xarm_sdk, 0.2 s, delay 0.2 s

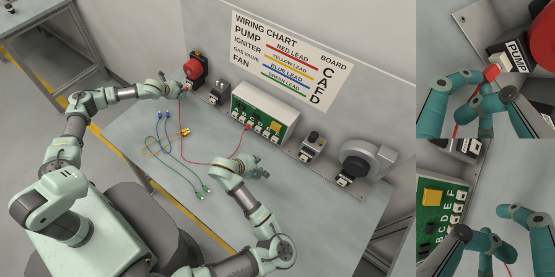R 586 -128 1009, 73 -13 -67, -66 12 -74, 35, tips 0 28 102, 21 12 147, -21 12 147. L 681 423 921, 73 9 -68, 68 3 73, 19, tips 0 -28 103, 11 -6 144, -10 -5 144. Base. Camera 163 -315 1896, 35 39 -85, 71 -71 -3
right.set_servo_cartesian([585.5, -128.0, 1008.6, -132.4, 0.2, -100.0])
right.set_gripper_position(211)
right.move_thumb(0.0, 28.2, 102.3)
right.move_index(21.3, 12.1, 146.9)
right.move_middle(-21.2, 12.0, 147.1)
left.set_servo_cartesian([680.9, 422.9, 920.6, 133.0, -2.2, 95.0])
left.set_gripper_position(111)
left.move_thumb(0.0, -28.2, 102.5)
left.move_index(10.7, -6.1, 144.4)
left.move_middle(-9.9, -5.4, 144.1)
base.move(0.0, 0.0, 0.0)

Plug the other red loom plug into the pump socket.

right.set_servo_cartesian([585.2, -128.0, 1008.7, -132.4, 0.1, -100.0])
right.set_gripper_position(209)
right.move_thumb(0.0, 28.1, 101.7)
right.move_index(21.3, 11.8, 147.5)
right.move_middle(-20.7, 12.1, 146.8)
left.set_servo_cartesian([680.8, 422.8, 920.9, 133.0, -2.2, 95.0])
left.set_gripper_position(5)
left.move_thumb(0.0, -28.1, 101.6)
left.move_index(-2.0, 1.2, 138.1)
left.move_middle(3.2, 1.1, 137.5)
base.move(0.1, 0.0, 0.0)
